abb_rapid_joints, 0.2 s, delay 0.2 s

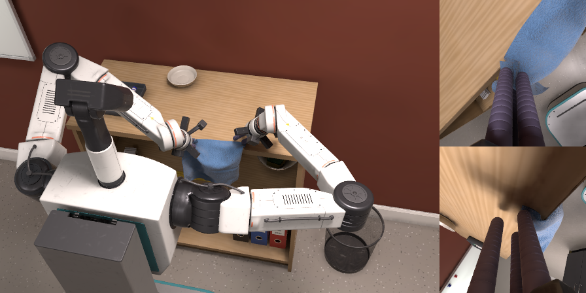R joints 62 77 111 122 79 60 50, 552 -220 405, 29 54 -79, -37 -70 -62, 24. L joints 111 14 68 129 -92 -93 -66, 478 -57 419, 58 -5 -81, -48 -83 -29, 8. Torso joints 703. Camera -610 -492 1731, 63 19 -75, 23 -97 -6
T_ROB_R: MoveAbsJ [61.8,77.4,111.1,122.0,79.0,60.4,50.2], vmax, fine, tool0;
T_ROB_R: g_MoveTo 24.0;
T_ROB_L: MoveAbsJ [110.7,14.4,68.0,128.6,-91.9,-92.6,-66.4], vmax, fine, tool0;
T_ROB_L: g_MoveTo 8.3;
Set_torso [703.5];

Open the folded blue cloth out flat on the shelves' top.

T_ROB_R: MoveAbsJ [61.8,77.7,111.0,121.8,79.5,60.4,49.6], vmax, fine, tool0;
T_ROB_R: g_MoveTo 24.3;
T_ROB_L: MoveAbsJ [110.7,14.4,68.1,128.5,-91.8,-92.6,-66.6], vmax, fine, tool0;
T_ROB_L: g_MoveTo 4.3;
